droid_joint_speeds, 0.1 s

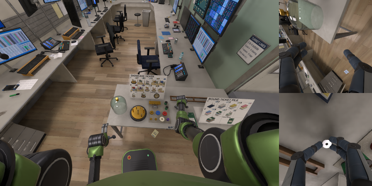R joints 26 23 48 -31 -41 -128, 561 -490 31, 0 2 -100, -51 86 2, 15, tips 0 -15 144, 12 18 146, -12 17 146. L joints 4 -38 129 0 -87 1, 327 241 176, 70 7 -71, -71 -6 -70, 98, tips 0 58 145, 12 -57 146, -12 -57 147. Torso joints 843. Base. Camera 106 -8 989, 58 -5 -81, -9 -100 0

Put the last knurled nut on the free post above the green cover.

[0.02, -0.29, 0.70, 0.16, -0.11, -0.22, 1.00, 0.000, 0.000, 0.000, 0.000, 0.000, 0.000, 0.000, -0.012, -0.002, -0.01, 0.00, 0.00, 0.00, 0.00, 0.01, 0.22, 0.000, 0.000, 0.000, 0.000, 0.000, 0.000, 0.000, 0.000, 0.000, 0.001, 0.000, 0.000, 0.00]
